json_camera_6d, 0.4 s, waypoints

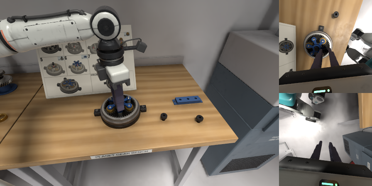R 376 225 206, 0 76 65, 28 -62 73, 30. L -73 39 470, 1 76 65, 45 58 -68, 25. Base. Head 22 40. Camera 1273, 0 -76 -65
{"right": {"position": [0.376, 0.225, 0.206], "rotation": [-0.960, -0.180, 0.216, 0.281, -0.622, 0.731], "gripper": 0.030}, "left": {"position": [-0.073, 0.039, 0.470], "rotation": [0.892, -0.299, 0.340, 0.452, 0.579, -0.678], "gripper": 0.025}, "base": [0.000, 0.000, 0.000], "head": [0.387, 0.702]}

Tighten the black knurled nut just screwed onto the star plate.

{"right": {"position": [0.376, 0.225, 0.206], "rotation": [-0.960, -0.180, 0.216, 0.281, -0.623, 0.730], "gripper": 0.030}, "left": {"position": [-0.073, 0.040, 0.469], "rotation": [0.388, -0.602, 0.698, 0.921, 0.254, -0.294], "gripper": 0.038}, "base": [0.000, 0.000, 0.000], "head": [0.386, 0.702]}
